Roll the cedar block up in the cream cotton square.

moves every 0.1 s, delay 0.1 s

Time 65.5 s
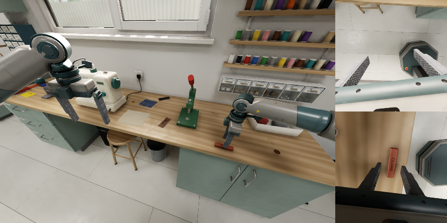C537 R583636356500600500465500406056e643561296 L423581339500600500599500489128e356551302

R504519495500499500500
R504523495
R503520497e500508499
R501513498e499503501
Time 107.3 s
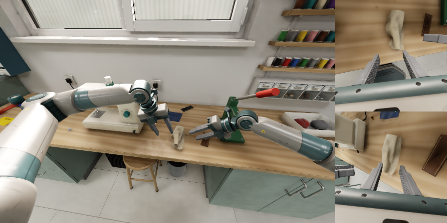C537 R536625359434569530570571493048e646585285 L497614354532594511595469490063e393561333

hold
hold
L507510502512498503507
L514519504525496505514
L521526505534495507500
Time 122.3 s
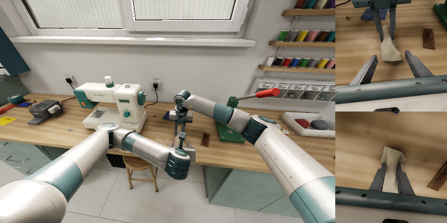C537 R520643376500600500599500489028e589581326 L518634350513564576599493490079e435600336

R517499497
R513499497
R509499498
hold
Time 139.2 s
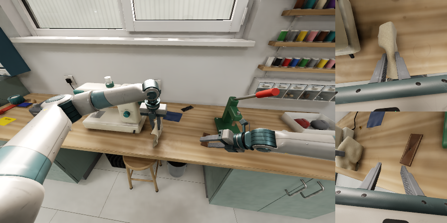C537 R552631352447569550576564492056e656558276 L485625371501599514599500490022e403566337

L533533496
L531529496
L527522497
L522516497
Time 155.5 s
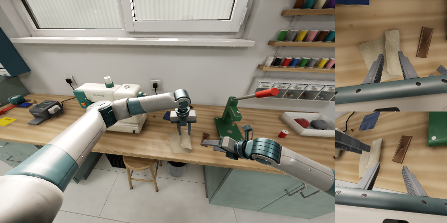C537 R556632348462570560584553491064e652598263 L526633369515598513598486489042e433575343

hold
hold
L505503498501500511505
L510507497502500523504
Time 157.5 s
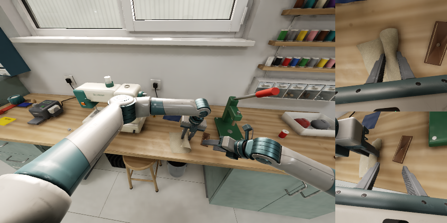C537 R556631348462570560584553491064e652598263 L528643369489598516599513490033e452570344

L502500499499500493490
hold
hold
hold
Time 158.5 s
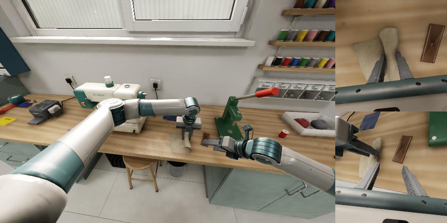C537 R556632348462570560584553491064e652598263 L529643369505599514599497489029e442573344

L495498500496500466500e426535483
L494497500495500461500e422542475
L494498499495500461500
L494498500496500464500
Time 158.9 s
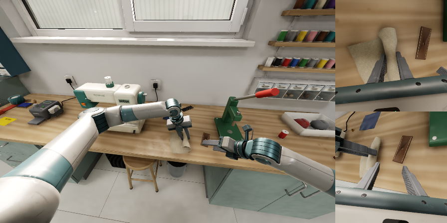C537 R556632348462570560584553491064e653598263 L528642369539592510592462490029e420584340

L495498500497500472500
L497499500499500482500
hold
hold
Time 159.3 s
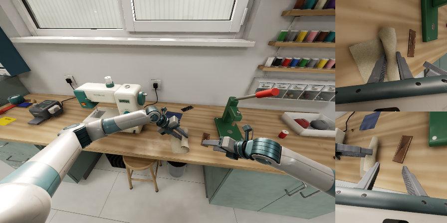C537 R557632348462570560584553491064e653598263 L527641369569573507573432492029e404596330

hold
L498501499500500506515
L496501499501500512508
L492503500502500517500
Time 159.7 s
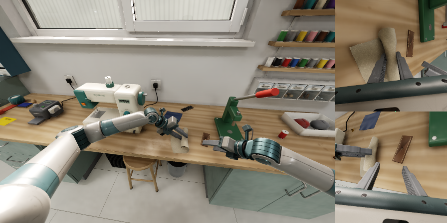C537 R556632348462570560584553491064e653598263 L527641369570571507572431492034e403597329

L491503501502500518507
L488502501502500518500
L487501501502500516509
L487501500502500514500
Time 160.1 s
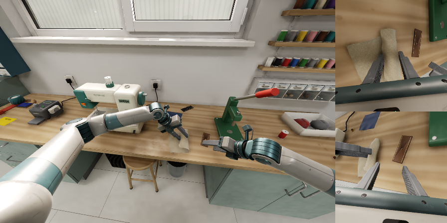C537 R556632348462570560584553491064e653598263 L524641370555583509584446491043e408590334

L487499500501500512500
L488497500501500509500
L491493500501500508500
L494488500501500512497e518477511
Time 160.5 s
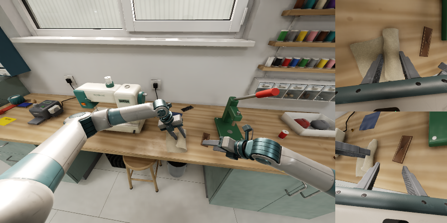C537 R556632348462570560584553491064e653598263 L520641370542590510591459490046e411585337

L498483499502500518496
L502480499502500524500
L505481498503500525500
L504486498502500519500
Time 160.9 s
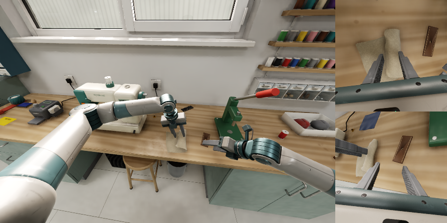C537 R556632348462570560584553491064e653598263 L519637370525596511597476490042e420575341

hold
hold
hold
hold
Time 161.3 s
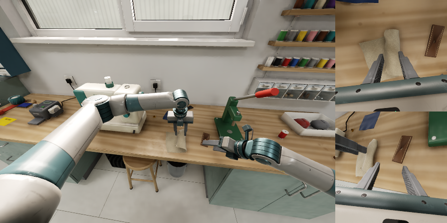C537 R556632348462570560584553491064e652598263 L520634370508599513599493489042e431569344

L504502495501500503505
L508506490501500505500
L510513487501500506497
L508518489501500505495
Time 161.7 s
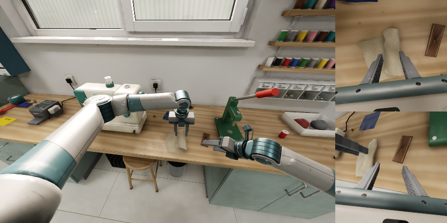C537 R556632348462570560584553491064e653598263 L522635368506599513599495489047e434569344

L504521492
L501521496500500501497
L499517498
L500513499500500500481
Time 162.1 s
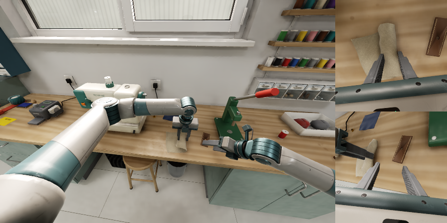C537 R556632348462570560584553491064e652598263 L524641366501599514599500489039e438572344

L500506499
hold
hold
hold
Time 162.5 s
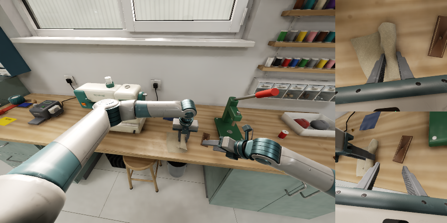C537 R556632348462570560584553491064e653598263 L524644366501599514599501490031e439574344

R495499504499499501500 L500501499499500499504
R490499509497497502503 L500498499499500498500
R481499518493494505500 L500495499499500491500e482502499
R474499525490491507492 L499492499498500483500e463508496
R466498531488489509500 L497490499497500473500e440519490
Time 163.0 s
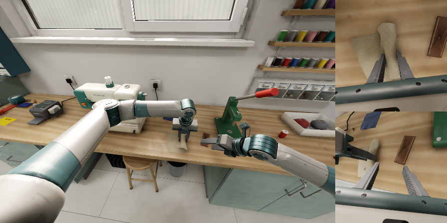C537 R554632351458571556583555492067e651598267 L524643366503599514599498490031e437574344

R463498535487488510500 L496488499496500465500e427529482
R461498536486488510500 L495488499495500461505e421539473
R462498536486488510497 L496487499495500460500e426543466
R466498533487489509500 L496489500496500463500
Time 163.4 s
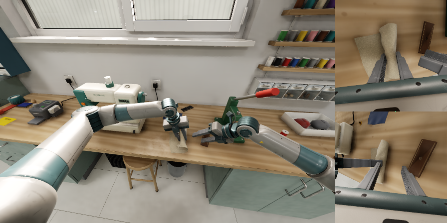C537 R542632363444573538578563494060e642598281 L523640365538592510592463490028e415581339

R471497528489490508500 L497491500498500469500
R478498521491493507500 L497494500499500480500
R483499515494495505500
R485506509
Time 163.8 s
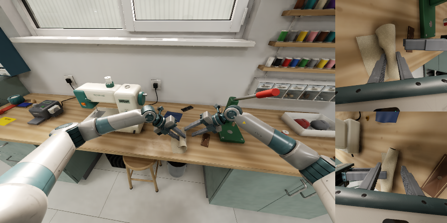C537 R532632373433571520572569493057e631599295 L523638365569572507572431492028e398594328

R483513505 L501500499500500499500
R483516502
R484514501500500500488
R489508500
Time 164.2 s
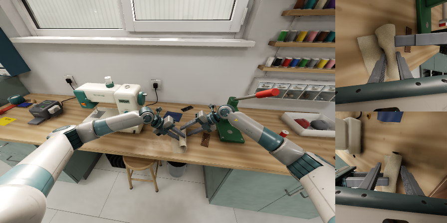C537 R526636376431570516570571493057e625601299 L522637366571570507570429492028e397595327

R493503500500500500466
hold
hold
hold
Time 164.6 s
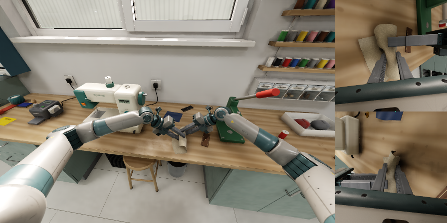C537 R523638376431570516570571493023e623602300 L522637366571570507570429493029e396595326

hold
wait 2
L501499498500500500514
hold
hold
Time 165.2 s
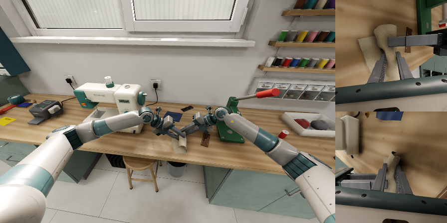C537 R523638376431571516571571493023e623602300 L522637366571570507570429493029e396595326

hold
hold
L492492500
R500499499500500499500 L481483501500500500497
R501498498499500492500 L469479501501499500500
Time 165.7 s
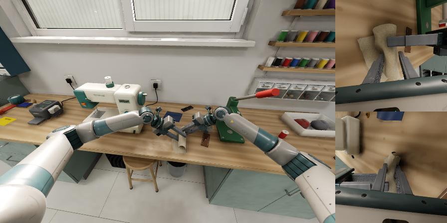C537 R523638376431570516570571493023e623602300 L522637366571570507570429493043e396595326

R501497498498500482500 L463482499503498500490
R502497498497500469500 L462491496506495502500
R503497499496500458500 L465497495509492504494
R505498499495500450500 L476503495511492507500
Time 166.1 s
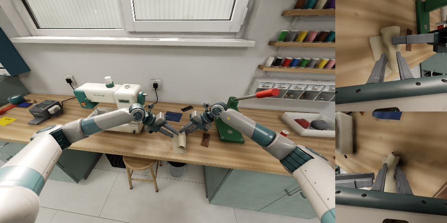C537 R523638376444581514581558492023e620596306 L510631366570570511571430492030e386591322

R505498500494500447500 L489507496511493510491
R502500500495501454500 L500511497511494514500e515498512
R498503501497501466500 L505513497511494517493
R494508500 L506513497512494519500
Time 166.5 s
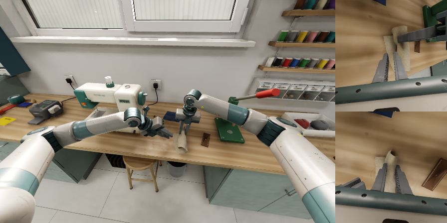C537 R524638376497600509599504490023e598578324 L505633364561575526579439491015e384591320

R491510500500500496500 L506513497513494520494
R491510499501500506500 L506511497512494518500
R492508499502500512500 L505510498510495516500
R495504499502500511500 L503505498507496511500
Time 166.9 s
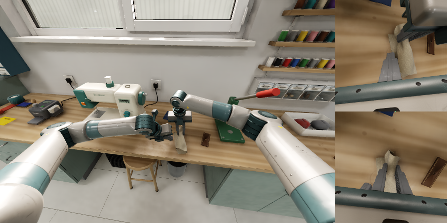C537 R521641376510599508599491489023e588576327 L507638364541581541591460489000e395591327

hold
R499500499 L500500499
hold
hold
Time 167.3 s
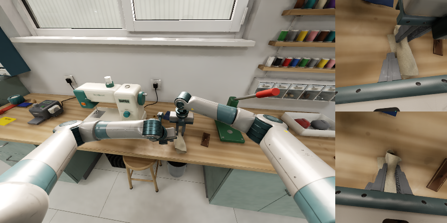C537 R520642376501600509599500489023e592579325 L507640363532582547595469490000e401592330

hold
L503500501495503493500
L506501503489506485500
L508501506482510476500
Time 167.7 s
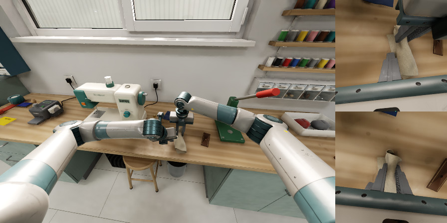C537 R520642376500600509599501489023e592579325 L508640364533582546594468490000e401592330

L509498507479513470500
L509495508478513467500e470518474
L509494509480511469500e483524478
L508500507486507477500e495524485
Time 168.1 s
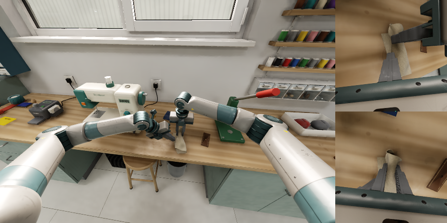C537 R520642376501600509599500489023e592579325 L511641366562576521578439489000e389594323

L507509504
L506512501
L505510499
R503500499 L503505499
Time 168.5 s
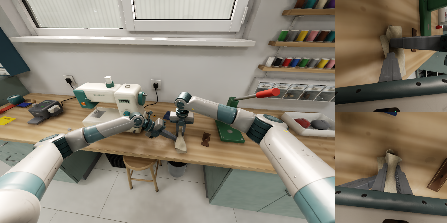C537 R520642376501600509599500489023e592579325 L513643368577563507564423493000e388601318

R506500499
R510500498
R514500498
R516500498
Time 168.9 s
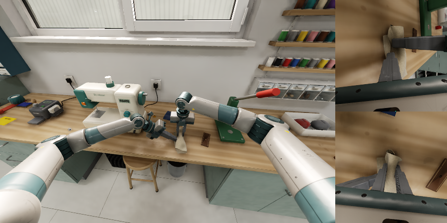C537 R521642376500600509599501490023e594579325 L513644368577563508563423493000e389602318

R516500498
R514500498
R511500498
hold
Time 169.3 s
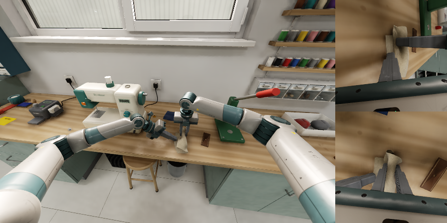C537 R526642376500600509599501489023e598579324 L513643368577563508563423493000e389602318

hold
R503500499
hold
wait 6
R502500499500499499516
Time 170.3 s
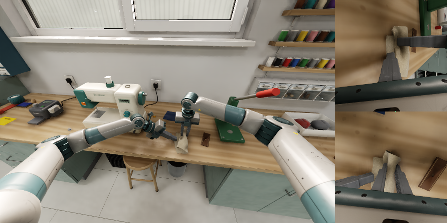C537 R527642376500600509599501489023e599579323 L514643368578563508563423493000e389602318

hold
R501499499 L499501499
hold
L499500499
L498494499500500503500
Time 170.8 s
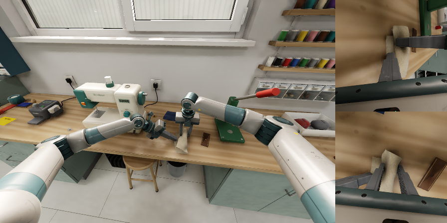C537 R528642376500600509599500490039e599579323 L513643368577563508563423493000e389602318

R500496499 L497487499501500506514
R501487499501500503505 L496480500501500509500
R504478497503500507500 L497478502502500512521
R512475492506501514500 L500480503503499515500
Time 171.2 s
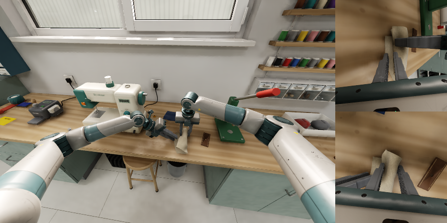C537 R528641375500600509600501490039e600578323 L512640368574567508567426493014e389598320

R520478485510501520504e560515465 L505483504503499517512
R530484476514503524500 L510486505504498520500
R537489469517504524506 L515489506505498522500
R540492462519506521500 L518493507505498524500
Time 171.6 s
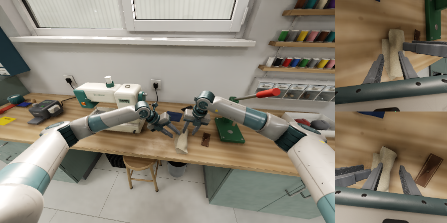C537 R533634372481596520597522490048e618581313 L513635369560579511580440492041e395589328

R540494458520507518507 L521496508505499525500
R538497457520508514500 L522499508505499526500
R536499460519508511504 L522501507504500526500
R530500465516508507500 L520503507504500525500
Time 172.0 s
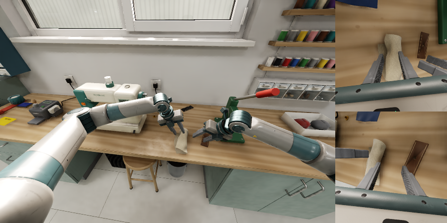C537 R547632359463582543589545490061e644589286 L520633372535592517594466490041e415579339

R523501472513507504500 L517504506503500523500e568476512
R512500483508505502500 L512505504503500518500
R505500492 L507504502502500513500
L503503501
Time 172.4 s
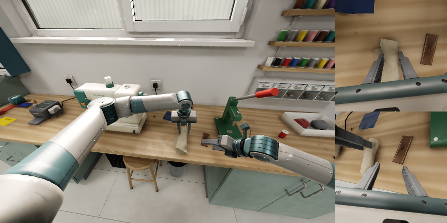C537 R556632349462571559584553491065e654592266 L526635375508598520599494489041e437571344

hold
hold
R499499499
hold
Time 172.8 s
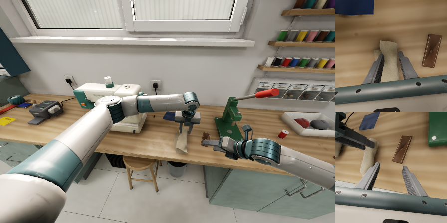C537 R556632348462570560584553491065e654592265 L527636375502598521599500489041e442570345

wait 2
R498499499 L498499499
hold
R498499499
L498498500
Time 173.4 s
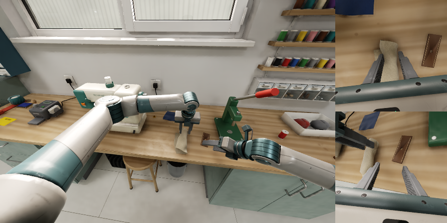C537 R556632348462570560584553491065e654592265 L527636375503598521599500489041e442570345

hold
hold
L499500499
L499505501
L499511502
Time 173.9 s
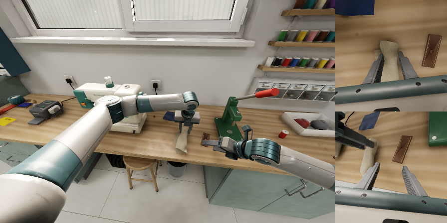C537 R556633348462570560584553491065e654592265 L527636376503598521599500489041e442570345

L499514503
L499514502500500500494
L498510500
hold
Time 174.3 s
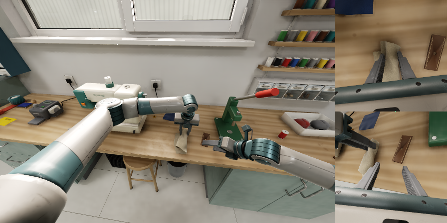C537 R556633348462570560584553491065e654592265 L527641377502598521599500489035e442572344

hold
hold
L499500499500500500490
L499500499500500500490
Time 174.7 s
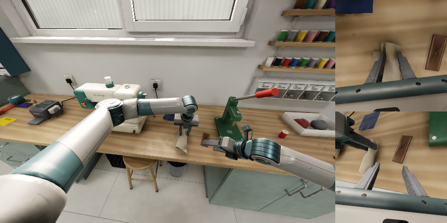C537 R556632348462570560584553491065e654592265 L527642377502598521599500489026e442573344

L499499499500500500492
hold
hold
hold
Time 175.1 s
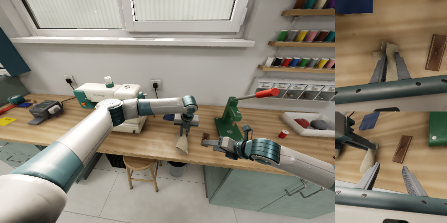C537 R556633348462570560584553491065e654592265 L527642376502598521599500489022e442573344

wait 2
L498499500499500492500
L497499500498500483500
L495499500497500473500e441524491
L494498500496500465500
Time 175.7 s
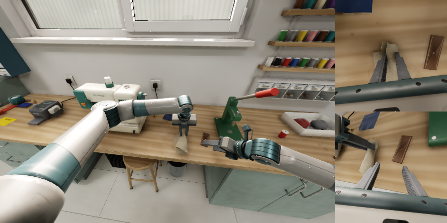C537 R556633348462570560584553491065e654592265 L526642377513597519599489490022e437575344

L493498500495500459500
L492497500495500455500
L492498500496500457500
L492498500497500462515
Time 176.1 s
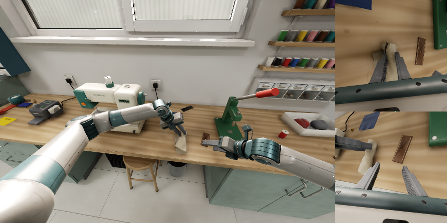C537 R556632348462570560584553491065e655592265 L525641377556582514583445491022e412588336

L492497501498499474507
L492495501499499486507
L490494502
L487493501500500500503e490493498
